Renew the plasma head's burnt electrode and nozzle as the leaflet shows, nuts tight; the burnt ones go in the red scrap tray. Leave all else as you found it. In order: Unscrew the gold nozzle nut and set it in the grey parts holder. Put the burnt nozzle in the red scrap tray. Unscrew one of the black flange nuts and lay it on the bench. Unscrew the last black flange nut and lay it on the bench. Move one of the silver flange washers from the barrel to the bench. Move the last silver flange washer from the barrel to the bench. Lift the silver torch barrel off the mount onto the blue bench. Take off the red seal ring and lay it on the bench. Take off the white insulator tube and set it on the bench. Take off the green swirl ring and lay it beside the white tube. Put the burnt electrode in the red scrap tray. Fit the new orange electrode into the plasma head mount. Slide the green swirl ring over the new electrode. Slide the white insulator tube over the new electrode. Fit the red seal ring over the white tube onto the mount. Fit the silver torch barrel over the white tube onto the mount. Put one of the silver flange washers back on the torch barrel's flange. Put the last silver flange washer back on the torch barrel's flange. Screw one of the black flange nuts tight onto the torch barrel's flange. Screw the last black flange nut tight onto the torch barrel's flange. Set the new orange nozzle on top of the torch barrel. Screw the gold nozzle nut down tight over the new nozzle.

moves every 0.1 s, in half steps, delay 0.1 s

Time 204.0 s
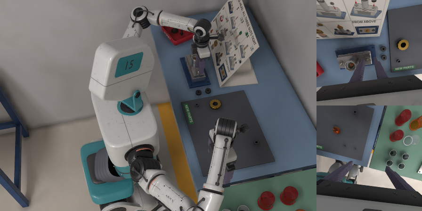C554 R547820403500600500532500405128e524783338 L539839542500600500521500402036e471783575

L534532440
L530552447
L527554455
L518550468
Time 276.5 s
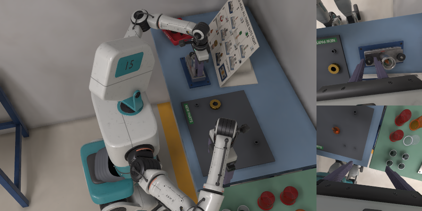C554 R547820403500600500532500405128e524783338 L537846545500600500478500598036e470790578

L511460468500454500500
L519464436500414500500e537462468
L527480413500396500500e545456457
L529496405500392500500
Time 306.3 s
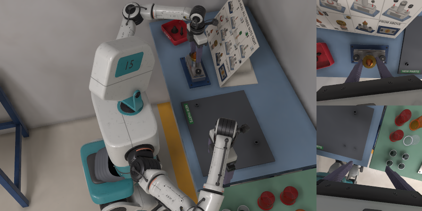C554 R547820403500600500532500405128e524783338 L534836560500600500528500404050e462779577

L500500500500610500500
L500500500500610500500
L500500500500608500500e500508503
L500500500500608500500
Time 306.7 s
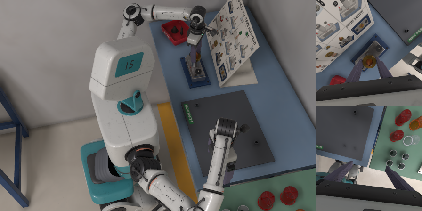C554 R547820403500600500532500405128e524783338 L534836560500600500448500415050e462781578

L500500500500610500500
L500500500500610500500
L500500500500610500500e500508503
L500500500500610500500
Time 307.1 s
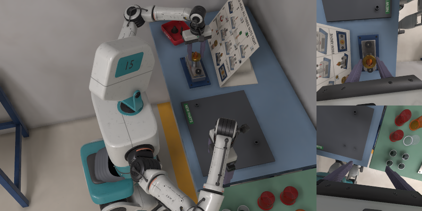C554 R547820403500600500532500405128e524783338 L534836560500600500402500481050e463784578

L500500500500610500500
L500500500500610500500e499504502
L500500500500610500500
L500500500500610500500
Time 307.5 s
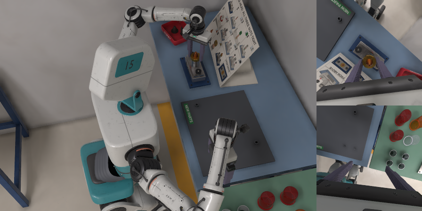C554 R547820403500600500532500405128e524783338 L534836560500600500420500560050e463785579

L500500500500606500500
L500500500500590500500
L500500500500568500514e500500500
L500500500500538500500
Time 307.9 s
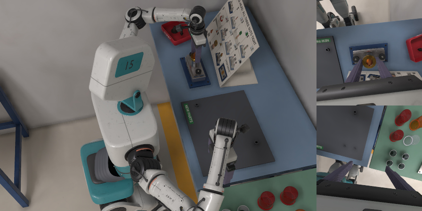C554 R547820403500600500532500405128e524783338 L534836560500600500480500598050e464787579

hold
hold
hold
hold
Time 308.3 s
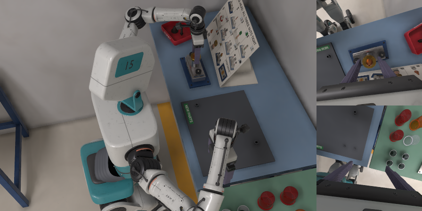C554 R547820403500600500532500405128e524783338 L534836560500600500491500600064e464787579

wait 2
L500500500500454500500
L500500500500408500500
L500500500500392500500e497490497
L500500500500390500500
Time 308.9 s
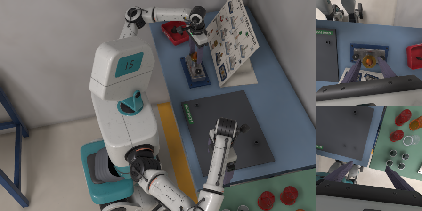C554 R547820403500600500532500405128e524783338 L534836560500600500449500586064e464787579

L500500500500390500500
L500500500498390499500
L500500500498390499500e494488498
L500500500500390500500
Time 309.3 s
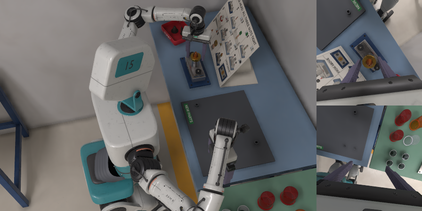C554 R547820403500600500532500405128e524783338 L534836560500600500402500520064e463785579

L500498500500390500500
L500500500500392500500
L500500500500392500500e497488497
L500500500500390500500
